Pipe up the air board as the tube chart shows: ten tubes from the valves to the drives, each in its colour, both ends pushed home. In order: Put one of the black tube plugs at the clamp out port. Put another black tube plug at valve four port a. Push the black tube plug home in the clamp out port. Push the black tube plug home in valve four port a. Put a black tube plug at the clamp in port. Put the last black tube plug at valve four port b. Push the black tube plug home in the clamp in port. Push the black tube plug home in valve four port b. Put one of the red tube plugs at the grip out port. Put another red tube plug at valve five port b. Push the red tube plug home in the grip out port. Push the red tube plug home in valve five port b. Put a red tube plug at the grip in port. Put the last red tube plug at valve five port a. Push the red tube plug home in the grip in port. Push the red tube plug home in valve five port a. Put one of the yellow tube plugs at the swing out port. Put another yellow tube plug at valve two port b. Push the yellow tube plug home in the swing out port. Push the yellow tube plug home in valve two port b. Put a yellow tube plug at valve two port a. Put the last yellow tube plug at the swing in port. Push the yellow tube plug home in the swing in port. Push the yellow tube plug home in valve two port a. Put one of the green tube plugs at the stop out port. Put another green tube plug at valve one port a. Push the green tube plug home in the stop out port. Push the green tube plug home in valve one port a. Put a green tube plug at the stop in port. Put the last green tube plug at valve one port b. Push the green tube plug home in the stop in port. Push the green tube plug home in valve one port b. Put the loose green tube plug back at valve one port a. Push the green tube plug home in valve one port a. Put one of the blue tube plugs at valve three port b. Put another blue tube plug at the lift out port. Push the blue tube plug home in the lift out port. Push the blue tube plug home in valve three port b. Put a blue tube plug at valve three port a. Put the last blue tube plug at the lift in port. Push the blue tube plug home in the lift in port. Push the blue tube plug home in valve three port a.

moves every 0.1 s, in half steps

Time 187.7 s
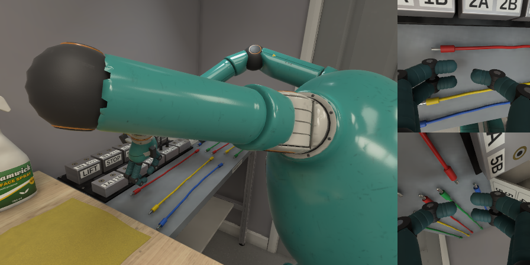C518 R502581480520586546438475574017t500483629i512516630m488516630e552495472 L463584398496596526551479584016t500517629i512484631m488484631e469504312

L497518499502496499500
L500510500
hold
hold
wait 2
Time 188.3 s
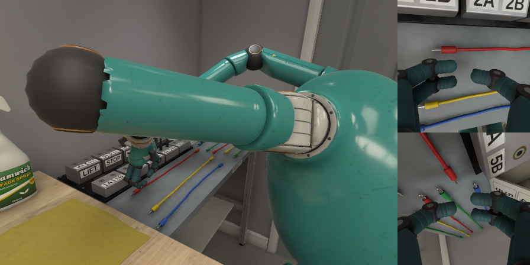C518 R502581480520586546438475574017t500483629i512516630m488516630e552495472 L463586398495596527550479584016t500517629i512484631m488484631e469505312

hold
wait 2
L493508504
L485518507
L478530506500502500500e492506517
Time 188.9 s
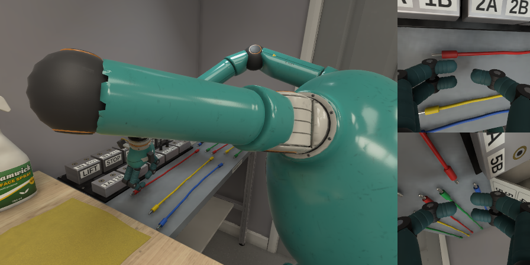C518 R502581480520586546438475574017t500483629i512516630m488516630e552495472 L461589399496596527550479584016t500517629i512484631m488484631e468506313

L475536509
L481532507
L490528504
L499516498
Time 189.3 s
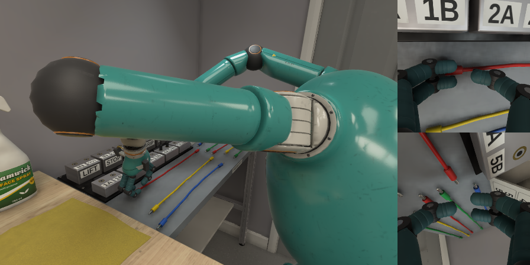C518 R502581480520586546438475574017t500483629i512516630m488516630e552495472 L458595400496596527551479583016t500517629i512484631m488484631e466508316

L507510496
L517504489
L524504485
L526502484m500499500
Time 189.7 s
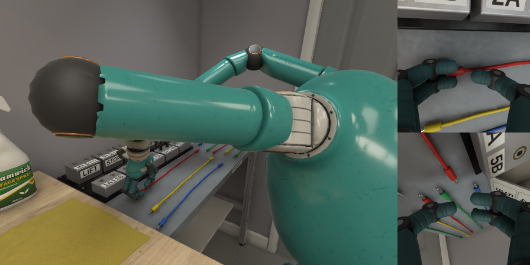C518 R502581480520586546438475574017t500483629i512516630m488516630e552495472 L461596398495596527551479583015t500517629i512485630m488485630e467508315

L523500488
L518488491498500501500
L512476493496504500500
L505472497487518501500
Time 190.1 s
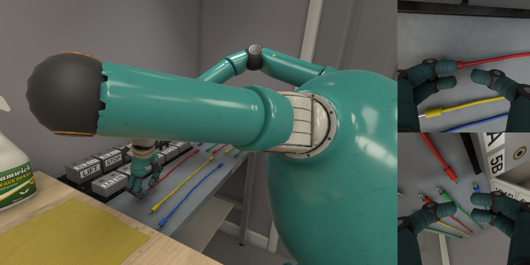C518 R502581480520586546438475574017t500483629i512516630m488516630e552495472 L464592396496597524553482583016t500517629i512484631m488484630e468506313

L502478499476532503500
L498486501465544505500
L496492500459552506500e473502566
L496496500459554506500e476498579
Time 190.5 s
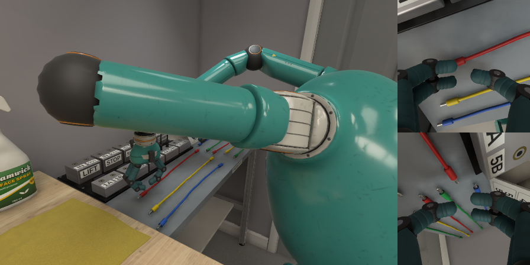C518 R502581480520586546438475574017t500483629i512516630m488516630e552495472 L464590395496600500579503562016t500517629i512484631m488484630e464506323

L497496499458554507500
L497496499458554507500
L497498499458554507500
L497498499458552507500
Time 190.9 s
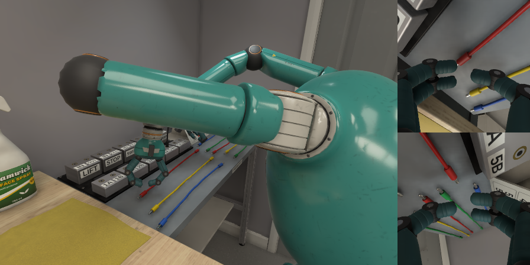C518 R502581480520586546438475574017t500483629i512516630m488516630e552495472 L463589394486595473595520522016t500517629i512484631m488484630e460507339

L498498501459552506500
L500498500465542505500
L499498498477530505500
L499500498488516503500
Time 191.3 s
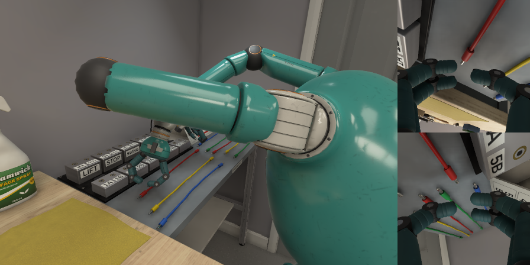C518 R502581480520586546438475574017t500483629i512516630m488516630e552495472 L462588394473587458596525489016t500517629i512484631m488484630e459508352

hold
hold
hold
R500502500497506502500
R502502499493512507500
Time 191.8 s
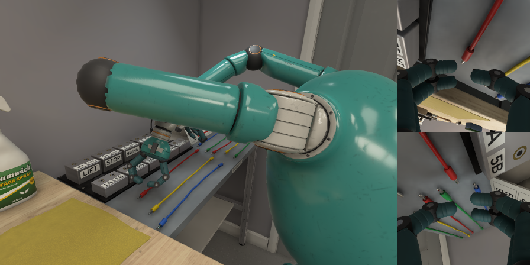C518 R502581480521587545439475575017t500483629i512516630m488516630e552495473 L462588394472586458596525488016t500517629i512484631m488484630e459508353

R502502496490520514500
R506502494486530518500
R506504494479540523500
R507506493476546526500
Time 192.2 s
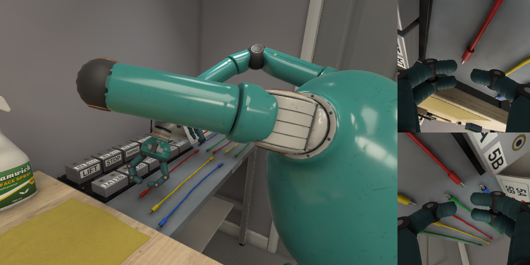C518 R502582479517593531460478589017t500483629i512516630m488516630e556494479 L462588394473586458596525489016t500517629i512484631m488484630e459508353

R507506493476548529500e541486543
R509504492474550530500
R508504490474550530500
R508506490474550530500
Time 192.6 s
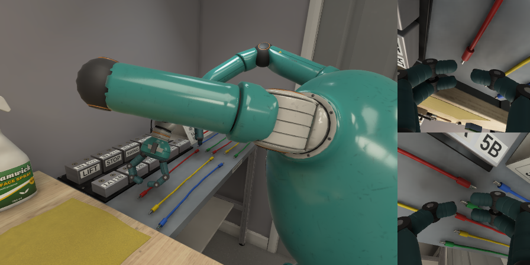C518 R504583476504599509499491600017t500483629i512516630m488516630e565492489 L462588394473586458596525489016t500517629i512484631m488484630e459508353

R508506490476548529500
R508506490475546527500
R508506490478542525500
R506504491482536520500e539488521
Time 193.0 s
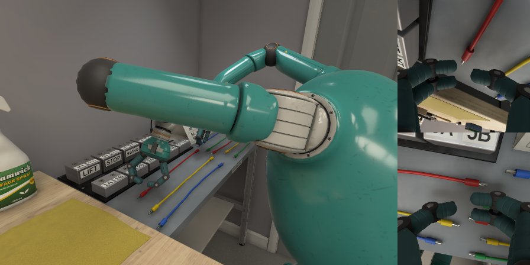C518 R505584474484599494534511594017t500483629i512516630m488516630e576491497 L462588394473586458596525489016t500517629i512484631m488484630e459508353

R504502495486524516500
R502500496492516510500
R502500499495508503500
R500500500498502501500
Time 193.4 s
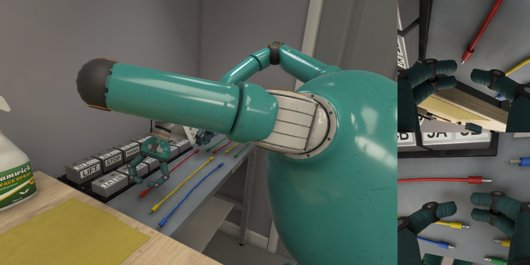C518 R505584473475596490545520587017t500483629i512516630m488516630e580490499 L462588394473586458596525489016t500517629i512484631m488484630e459508353

hold
hold
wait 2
R495510503
R487520506
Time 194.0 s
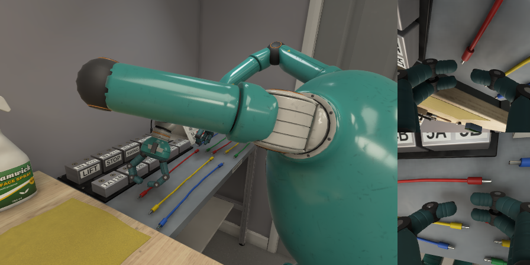C518 R505585474475596490545521587017t500483629i512516630m488516630e580491499 L462588394472586458596525489016t500517629i512484631m488484630e459508353

R477530509
R474534511
R480534510
R489528505
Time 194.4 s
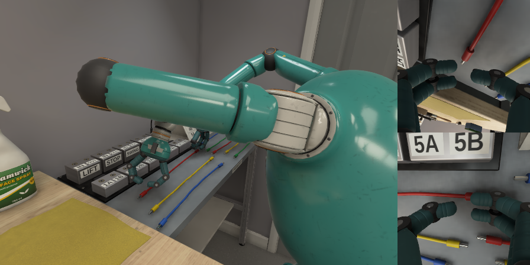C518 R500591476475596490545521587017t500483629i512516630m488516630e575497499 L462588394473586458596525488016t500517629i512484631m488484630e459508353

R497518502
R503512498
R512506493
R521502489
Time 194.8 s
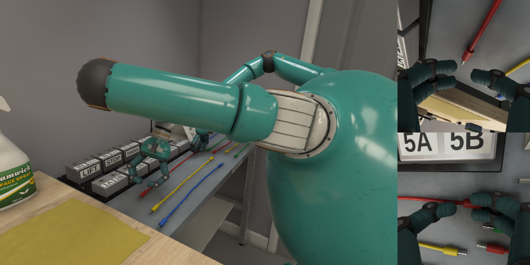C518 R500594475475596490545521587016t500483629i512516630m488516630e575498499 L462588394472586458596525488016t500517629i512484631m488484630e459508353

R523500488
R520496490m500500501
R513484494502498499500i500501501
R508472497502492496500e506476494
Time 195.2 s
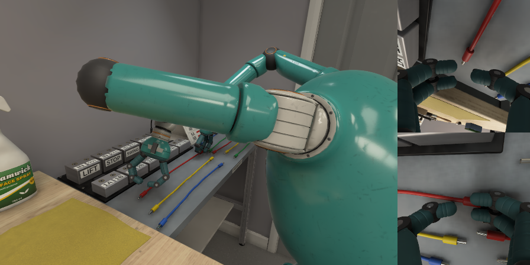C518 R505593473475596491544520587016t500483629i512516630m488516631e577495499 L462588394473586458596525489016t500517629i512484631m488484630e459509353

R503472498510478486500e489484486
R501480502519466477500e469496477
R497490502523456472500e455504469
R496494505526450470500e447504460
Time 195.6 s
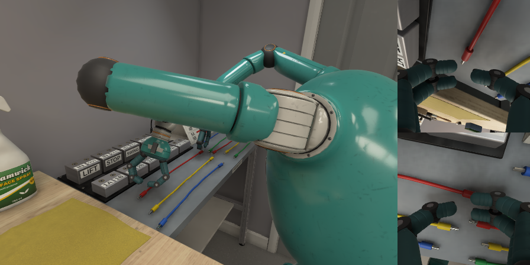C518 R505589474491600498524505597017t500483629i512516631m488516631e572493495 L462588394472586458596525488016t500517629i512484631m488484630e459508353

R498496504527448467500
R497492502527448467500
R498498501527448467500 L500500500
R498498504528448469500
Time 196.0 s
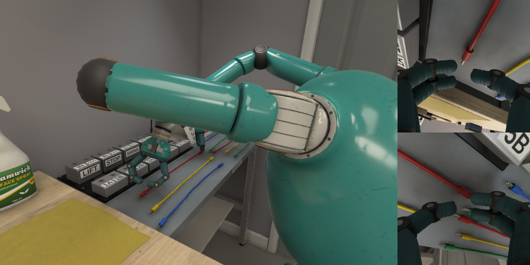C518 R506588474512598517483485597017t500483629i512516631m488516631e560495484 L462588394473586458596525489016t500517629i512484631m488484630e459508353

R498496504528448469500
R499496503526450470500
R501498502522458475500
R500498500514470482500e479500466
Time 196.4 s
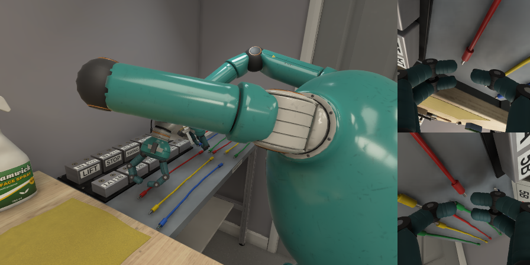C518 R506587476521589541446476581017t500483629i512516631m488516631e552496474 L462588394473586458596525489016t500517629i512484631m488484630e459508353

R500498500508484490500
hold
hold
hold
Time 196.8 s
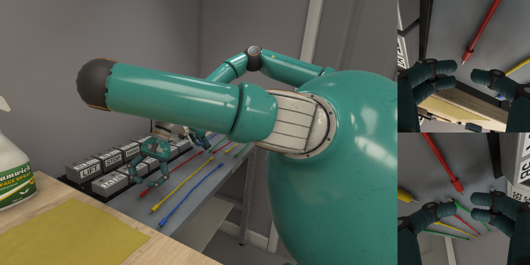C518 R506587476522586546439475576017t500483629i512516631m488516631e551496472 L462588394472586458596525488016t500517629i512484631m488484630e459508353

R500508500500504500500 L500510500500494500500
R501516497500506500500 L499522498500486500500
R501526497500510500500 L497530499500484500500
R501532497500512500500 L497532499500486500500
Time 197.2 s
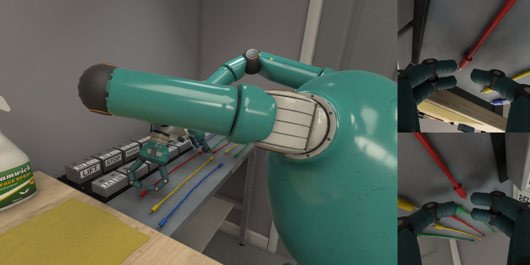C518 R506591475525586544444475579017t500483629i512516631m488516631e550499471 L462593394476586455597525497016t500517629i512484631m488484630e459511354

R502530499 L497526499500492500500
R502524499498504501500 L500514500
R502514499
R502510499 L500502500
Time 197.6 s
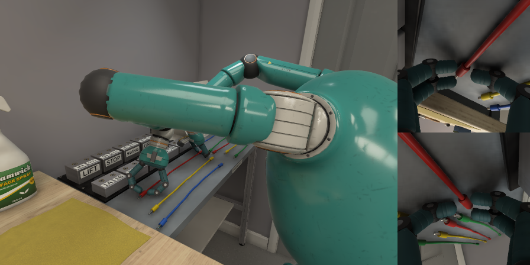C518 R506595475526587543446476581017t500483629i512516631m488516631e549503471 L462596394477586455597525499016t500517629i512484631m488484630e459513355

R500504500
hold
Rt500500501
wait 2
L502500499
R499500503
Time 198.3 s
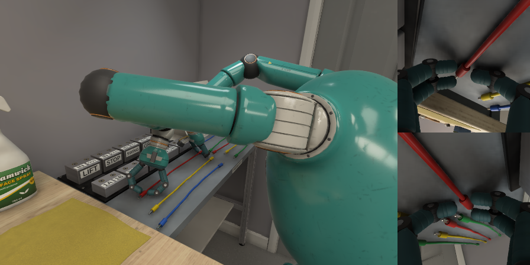C518 R506595475526587543446476581016t500483629i512516631m488516631e549503471 L462596393477586455597525499016t500517629i512484631m488484630e459513355

R499504503 L502502499
R501506502t500504501i500495500m500495500 L502506499t500496500i500504500m500504500
Rt500505500 Lt500495500i500505500m500505500
Ri500495500m500497500 Li500505500m500505500
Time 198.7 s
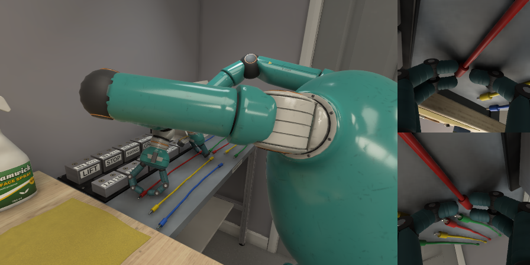C518 R507595475525587543446476581011t500486630i512513631m488514631e549503471 L463596393477586455597525499011t500514629i512487631m488486630e459513355

Rt500504500i500495500m500501500 Lt500496500i500505500m500499500
Rt500503500i500495500 Lt500497500i500500499
R500506500t500498500i500499499m500500501 Lt500502500i500501500m500499501
Rt500501498i500496498m500496499 Lt500497497i500506497m500505499
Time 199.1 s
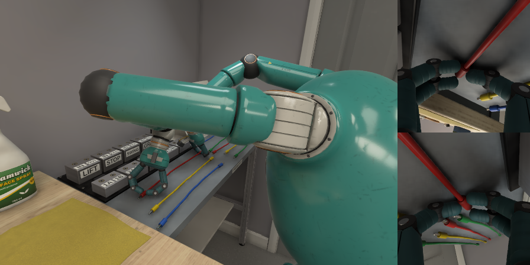C518 R506596475525587543446476581007t500488630i512511631m488514630e549503471 L463596393477586455597525499007t500511629i512488631m488486629e459513355

Rt500502497i500496497 Lt500491493i500511494m500511496
Rt500502498i500497498 Lt500486490i500514492m500513494
hold
Rt500503499i500497499 Lt500486490i500516491m500504499
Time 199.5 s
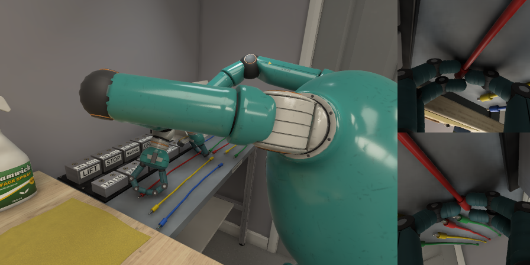C518 R506596476525587543446476581007t500488629i512511631m488513630e549503471 L463596393477586455597525499000t500510628i512488630m488498624e459513355

Lt500486491i500517491m500504500
hold
Lt500486491i500518491m500504499
hold
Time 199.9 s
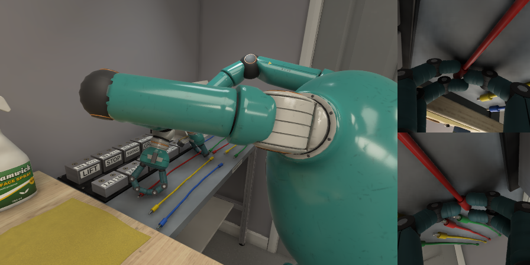C518 R506596476525587543446476581007t500488629i512511631m488512629e549503471 L463596393477586455597525499000t500508628i512488631m488499626e459513355

Rt500504498i500496498m500497500
hold
R501500497t500505497i500495497m500497500 L498496501
R501492497 L498488501
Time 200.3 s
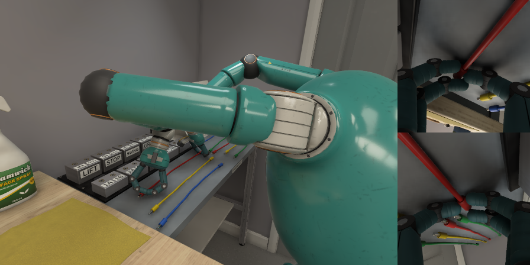C518 R506596475525587543446476581006t500488629i512511631m488511629e549503471 L463596393477586455597525499000t500508629i512489631m488499626e459513355

R498476497t500506497i500493497m500497500 L499476503t500488491m500502498
R498464497t500507496i500492496 L502464503t500491494i500515493m500499500e503476498
R498460497m500498500 L503460505t500495496i500512494m500497501e503472498
R498460497t500508495i500490495m500498500 L503460505
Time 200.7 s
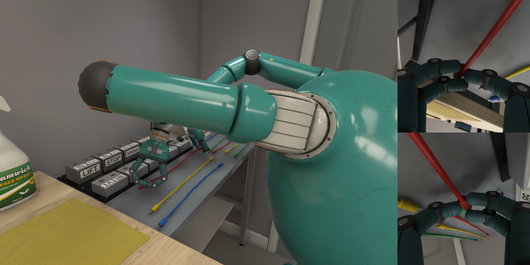C518 R506589475525587543446476581004t500489629i512511631m488508629e550499471 L463589394477586455597525499000t500509629i512489632m488498626e459509354

R498468497502500499500i500489495 L502468503t500493495i500513494m500499501
R496476498t500509494i500488494m500498500 L499478503t500491493i500514492m500501500
R499490498 L500490500t500490493
Rt500510493i500487493
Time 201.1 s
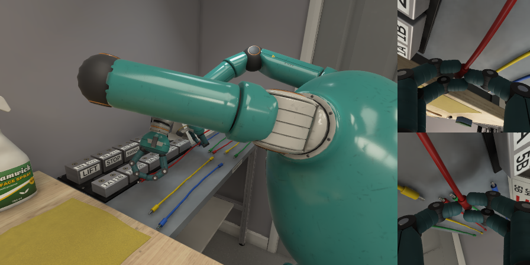C518 R506584474525586544446475580002t500489629i512511632m488506629e551496471 L463584395477586455597525499000t500509629i512489632m488498626e460507353

hold
Rt500511493i500486492m500499500
Rt500512492i500485491m500498500
hold
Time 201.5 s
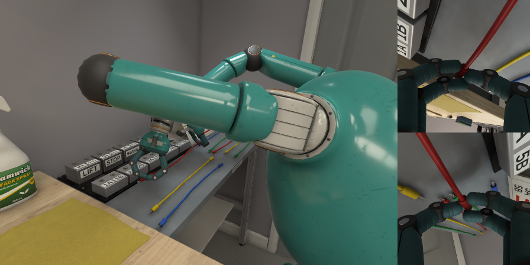C518 R506584474526586544446475580001t500490630i512512632m488505628e551496471 L463584395477586455597525499000t500509629i512489632m488499626e460507353

hold
Rt500512491i500484490
hold
Ri500483490m500501501 L501498502502498499500
R498498501499504506500 L499486506506498499500
R498496501499508510500 L496470512512498497500
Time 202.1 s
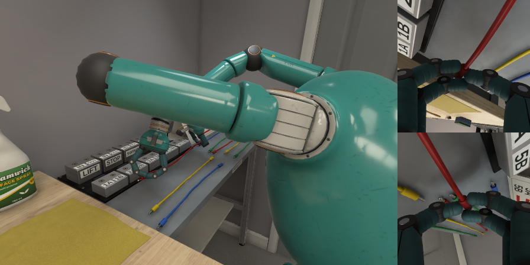C518 R505584474525587543447475581001t500490630i512512632m488504628e551496471 L463583395478587456597525501000t500509629i512489632m488499626e460506352

R498494504499512517500 L492444521525494494500
R495492508498516523500 L490422530535492492500
R495488510499522529500e522472517 L485402537542490493500
R495488510499526533500e525470517 L484390543548488489500
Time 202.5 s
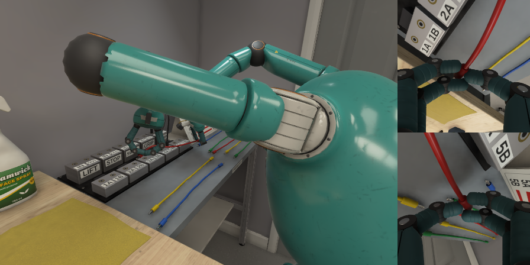C518 R504582476514591540466467588001t500490630i512512632m488504628e555491475 L460564403485597481598517513000t500509629i512489632m488499626e462499342

R495488510498526534500e528468518 L483382546552488489500
R495488510496526535500i500483489m500502502 L485384547552488489500
R495488510497526537500 L482392551550488490500
R493486511499528536500 L479402558550488490500t500489492i500515491
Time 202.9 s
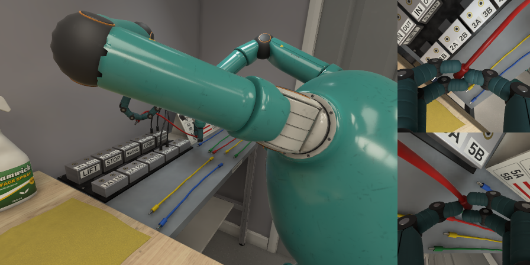C518 R503579478499593537490463592001t500490630i512512632m488505629e561485479 L457543413492599514597504525000t500509629i512489631m488499626e465494331

R495488510499528536500 L476424571552490489500e508490486
R495488510499526536500 L470446584552488489500t500487491i500516490m500501500e501500497
R495488510498526534500 L468468600552488489500t500486490i500518489m500503498e491514512
R493486511499528536500 L463486612552488489500t500486489i500518488m500504498e485524526
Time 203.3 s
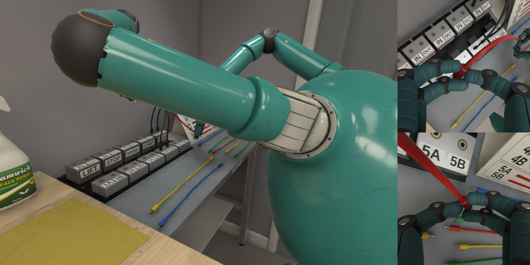C518 R500575480481590539523465591001t500490630i512512632m488505629e566479481 L450529435497585553593483531000t500509629i512489631m488499626e465494331

R493490511497528537500 L460498619553488491500e483528534
R495492510496528535500 L463504619553488491500t500486489
R495486510499528536500 L466504615552488489500
R494486509499528536500 L468510604548488489500
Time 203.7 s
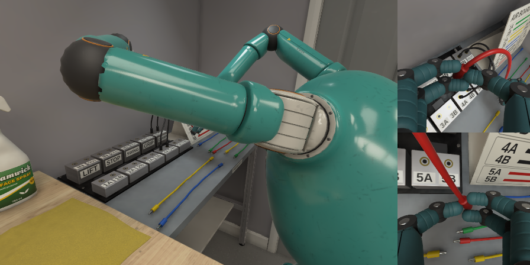C518 R499573483467584543546474585001t500490630i512512632m488505629e569477482 L443528458497563578589467530000t500509629i512489631m488500626e461501340

R493490507499526536500 L474528584538490493500
R491490508499526536500i500482488m500502502e501500502 L483544560527494495500
R492490510497528537500e499504503 L492562536517496497500
R493488507497528537500 L495572515t500487491i500517489m500502499
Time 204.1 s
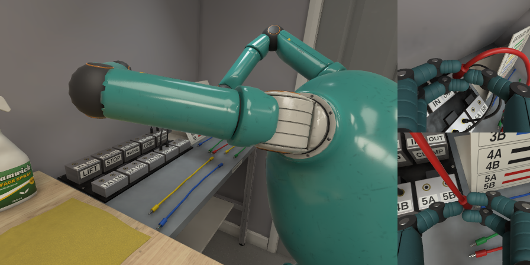C518 R497571485456574550567491573001t500490630i512512632m488505629e570477483 L439536472495545589586457527000t500508629i512489631m488500626e459510347

R493490507499528536500 L499580506t500491493i500515491m500499500
R491486508499528536500 L501576502
R491490508499528536500 L500582500e499526506
R492490510499526536500 L500580500e499530506
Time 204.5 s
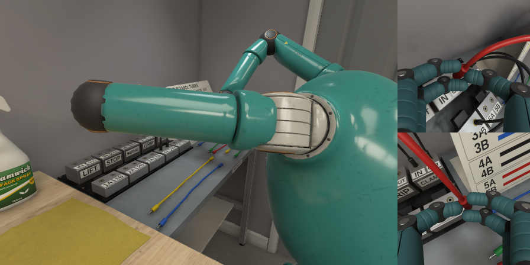C518 R495568487449560561582514555001t500490630i512512632m488505629e568481484 L438555472495545589586457527000t500509629i512489631m488499626e458517348

R493490507498522532500 L500572507e498534513
R494494506498520527500 L500568514
R493492504500516519500i500482487m500503503 L498548527
R498496504500510512500 L498536539
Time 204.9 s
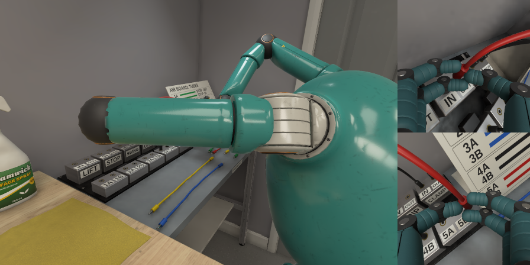C518 R494566489448552567585528544001t500490630i512512632m488505629e566484484 L438567475495545589586457527000t500509629i512489631m488499626e458525352

L498520546
L498510546
R500500500 L497504537
L498502523
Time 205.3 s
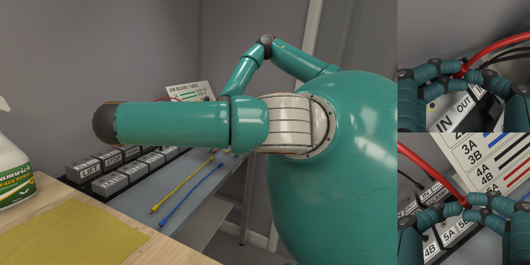C518 R494566489448551568585530543001t500490630i512512632m488505629e565485484 L438570485495545589586457527000t500509629i512489631m488499626e459529361

L497500511
hold
hold
hold
L506504499497500502500
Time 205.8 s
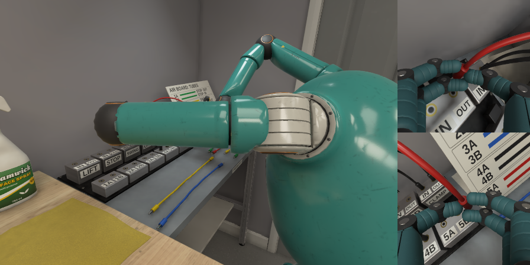C518 R494566489448551568585530543001t500490630i512512632m488505629e565485484 L438570486495545589586457527000t500509629i512489631m488499626e459530363

L512508497495500503500
L518514496493500504500
Rm500504504 L518520496490500504500
L513520499492500503500
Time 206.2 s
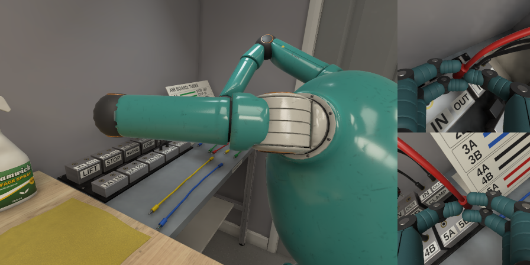C518 R494566489448551568585530543001t500490630i512512632m488505630e565485484 L441573485493549587587461529000t500509629i512489631m488499626e459525364

L507520500
L503516501498500501500
L500512500
L500508500
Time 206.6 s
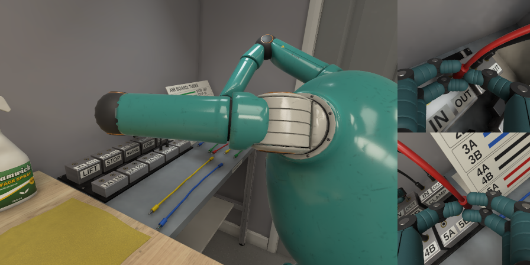C518 R494566489448551568585530543001t500490630i512512632m488505630e565485484 L442576485493551586588462530000t500509629i512489631m488499626e460525365

Ri500481486 L499510498
L498508497
L498508497
L497510495t500489492i500516489m500502499
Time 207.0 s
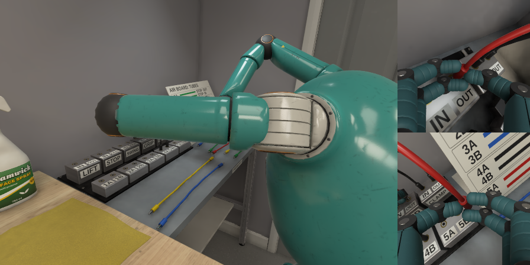C518 R494566489448551568585530543001t500490630i512512632m488505630e565485484 L442578485493550586588462529000t500509629i512489631m488498626e460526365

L496512493t500488491i500518488m500503498
L496512493t500486490i500519487m500504498
L497512495
hold
